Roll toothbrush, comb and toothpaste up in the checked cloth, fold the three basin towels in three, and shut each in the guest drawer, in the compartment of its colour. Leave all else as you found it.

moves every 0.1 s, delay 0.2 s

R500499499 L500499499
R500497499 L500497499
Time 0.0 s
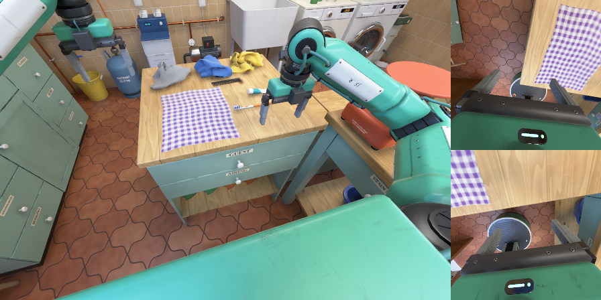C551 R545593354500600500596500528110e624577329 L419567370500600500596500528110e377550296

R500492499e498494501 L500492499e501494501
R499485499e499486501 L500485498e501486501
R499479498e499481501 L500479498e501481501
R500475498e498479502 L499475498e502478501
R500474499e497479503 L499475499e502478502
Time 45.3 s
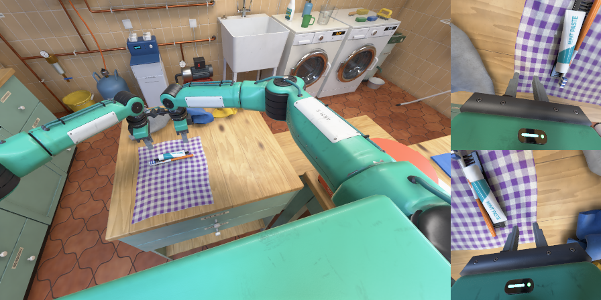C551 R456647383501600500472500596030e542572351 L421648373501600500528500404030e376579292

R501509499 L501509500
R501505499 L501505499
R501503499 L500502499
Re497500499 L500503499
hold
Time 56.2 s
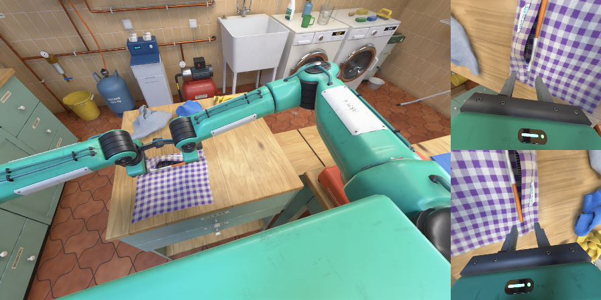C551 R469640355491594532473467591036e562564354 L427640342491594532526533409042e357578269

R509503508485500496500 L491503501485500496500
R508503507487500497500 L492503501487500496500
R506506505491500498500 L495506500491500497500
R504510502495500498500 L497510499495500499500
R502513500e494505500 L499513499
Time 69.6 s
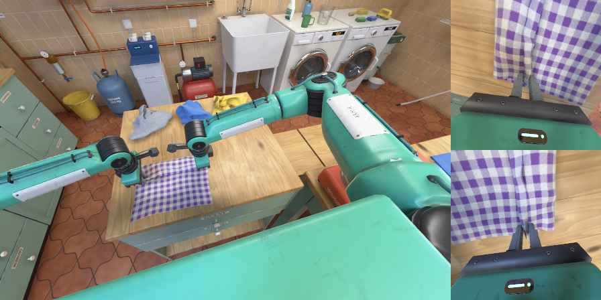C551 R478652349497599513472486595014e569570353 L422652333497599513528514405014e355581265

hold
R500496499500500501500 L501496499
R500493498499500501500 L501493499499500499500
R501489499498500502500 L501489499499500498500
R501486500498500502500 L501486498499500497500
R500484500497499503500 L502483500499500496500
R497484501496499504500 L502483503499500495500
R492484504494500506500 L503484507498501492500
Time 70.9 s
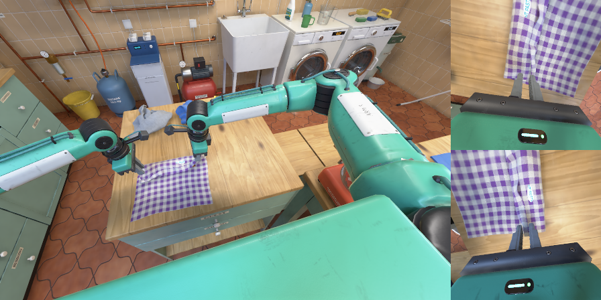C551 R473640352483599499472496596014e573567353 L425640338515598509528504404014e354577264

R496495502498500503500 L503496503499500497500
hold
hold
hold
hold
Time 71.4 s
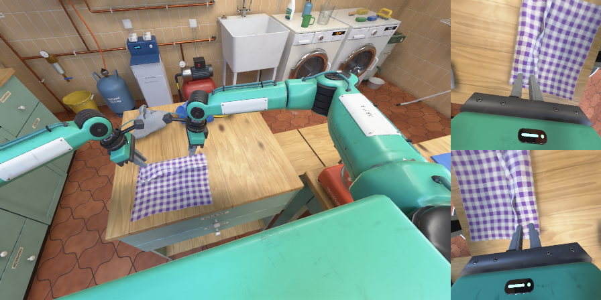C551 R468636355475597492472500596014e574569352 L426636342525596507528499404014e354577265

hold
R501500499
hold
hold
hold
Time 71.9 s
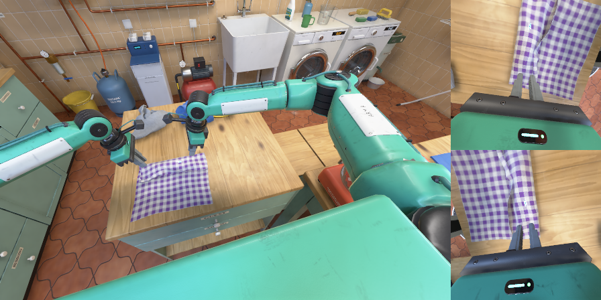C551 R468636355475597492472500596014e574569352 L426636342525596507528499404014e354577265

R497501498500500500540 L504501500500500500540
R493503496500500501540 L508502501501500499540
R489504495500500501540 L514504503501500499540
R485505494500500502540 L518505504501500499540
R483506493499500502540 L520506505500500498528
R484506492499500502500 L520507505500500498500
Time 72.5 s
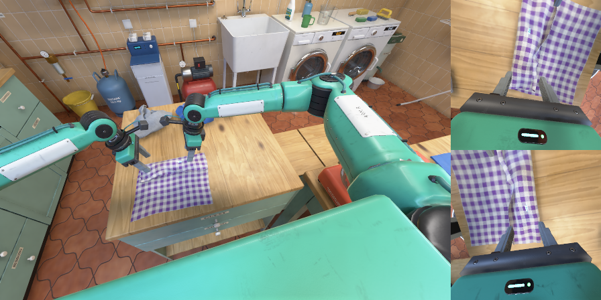C551 R464638354474596492472500596064e572570353 L431638343527596508528500404071e356578267

R485506492500500502500 L519507505501500498500
R486508493500500502500 L518507504
R490510495 L513508502
R495511497500500501500 L508511501500500499500
R499512499e496505499 L503513500
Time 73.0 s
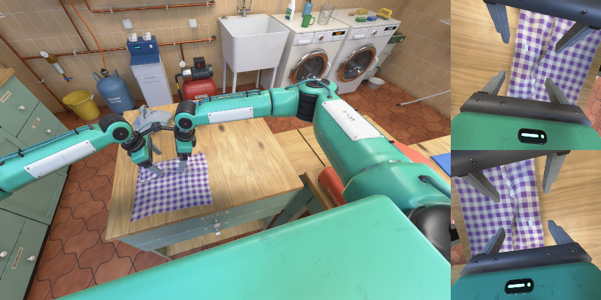C551 R456643350471595491472500596094e564574353 L440642346529595508528500404088e360582272

R500513499 L501513500
R500513499 L500513499
R501514498 L500513499
R501510499 L501510499
R501507499 L501507499
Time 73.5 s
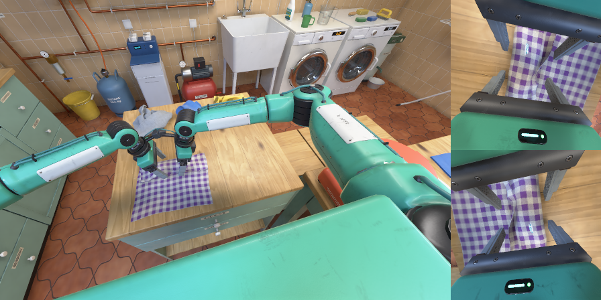C551 R455650350471595491472500596094e562578352 L441650346530595508528499404088e362586273

hold
hold
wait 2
R501499500
hold
R501498500
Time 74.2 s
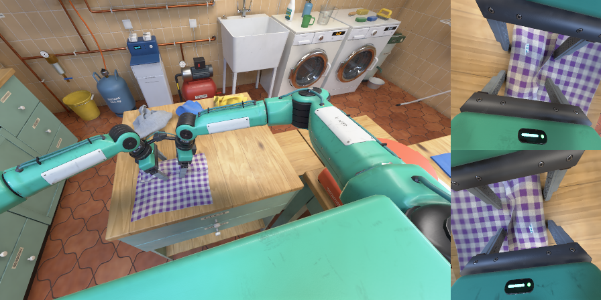C551 R455653350470595491472500596094e562580351 L441653346530595508528499404088e362588273

hold
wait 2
R501499500500500500497 L502499501500500500497
R500499501 L502499502
R500500502 L501499502500500500497
R500500502500500500497 L501499501
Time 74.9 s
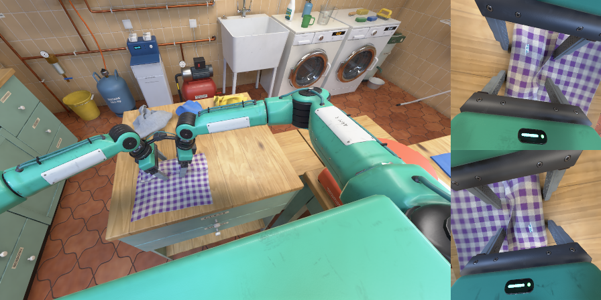C551 R455653350471595491472500596094e562580351 L441653346530595508528499404086e363588273

R500499501 L501499501501500501497
R500498501500500500497 L500499501e501497503
R500499502 L500499501500500500497
R500499502500500500497 L500499501
L501500500500500500497
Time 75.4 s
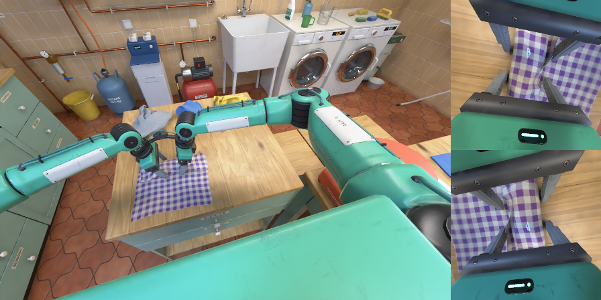C551 R455653351471595491472500596085e562580351 L441653348530595509528500404080e363587274

R501499500500500500497
L501499499500500500497
R501499499500500501497
L500499499500500500497
R501499499500500500497
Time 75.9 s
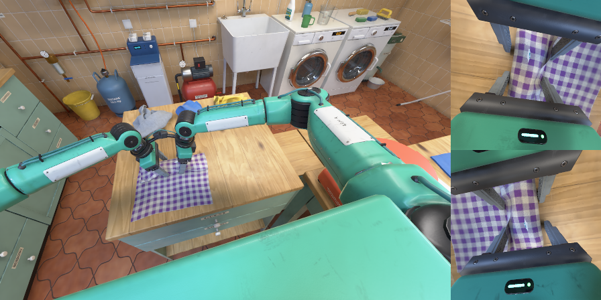C551 R454653352471595491472501596079e561580351 L441653348530595508528500404071e363587274

L501499499500500500497
R500499499501500500497 L501499499
L501499499500500500497
R501499500500500500497
R501499500 L500499499500500500497
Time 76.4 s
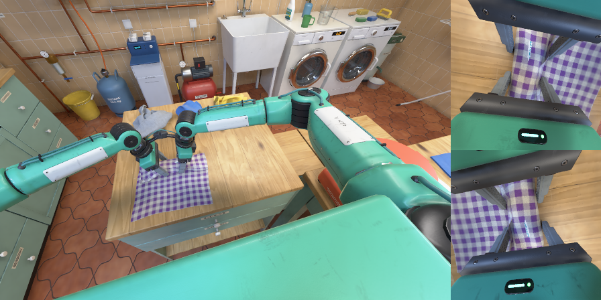C551 R454653352470595491472500596070e562580351 L441653348530595508528499404065e363587274

R501499499500500500497
L501499499500500500497
R501500499500500500497
L501499500500500500497
R501499499500500500497
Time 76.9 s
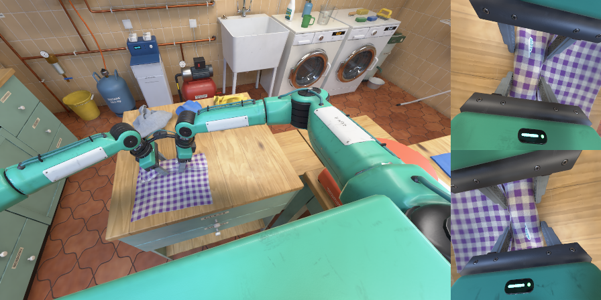C551 R454653352471595491472500596064e562580351 L441653348530595508528499404056e363587274

L501499499500500500497
R500499500500500500497
L501499499500500501497
R501499499500500500497
hold
